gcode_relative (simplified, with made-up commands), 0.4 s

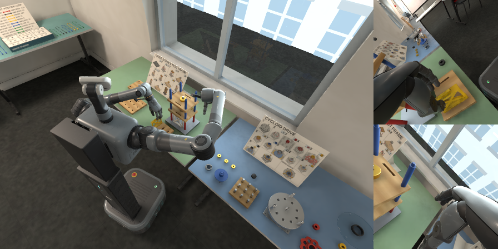R 539 -360 304, 0 0 -100, 100 0 0, 96, tips 17 -13 122, 29 106 123, 6 107 125, -18 107 121. L 422 -7 135, 0 0 -100, 24 97 0, 33, tips 17 -22 123, 26 -71 125, 6 -71 125, -13 -40 67. Base. Camera -325 -618 1207, 57 27 -78, 46 -89 3

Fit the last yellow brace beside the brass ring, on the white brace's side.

T2 G91 G1 X0.5 Y-0.8 Z-26.3 A0.0 B0.0 C0.0 S20.0
T2 M100 (thumb) -0.1 -6.1 0.0
T2 M100 (index) -1.2 8.2 0.0
T2 M100 (middle) 0.0 7.6 0.0
